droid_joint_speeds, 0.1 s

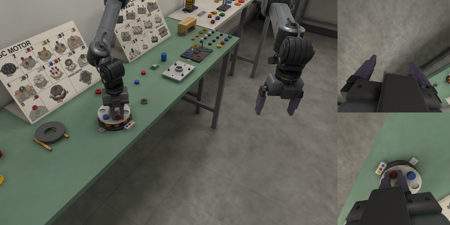R joints 10 23 -7 60 -50 -58 37, 424 -367 61, 0 0 -100, 21 -98 0, 23. L joints 25 -4 -8 69 3 -94 6, 570 169 228, 0 0 -100, 0 -100 0, 94. Torso joints 693. Base. Camera 1244 -185 788, -76 2 -65, 0 100 3

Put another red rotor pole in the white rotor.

[0.00, 0.00, 0.00, 0.00, 0.00, 0.00, 0.00, 0.60, 0.00, 0.00, 0.00, 0.00, 0.00, 0.00, 0.00, 0.00, 0.000, 0.000, 0.000, 0.00]
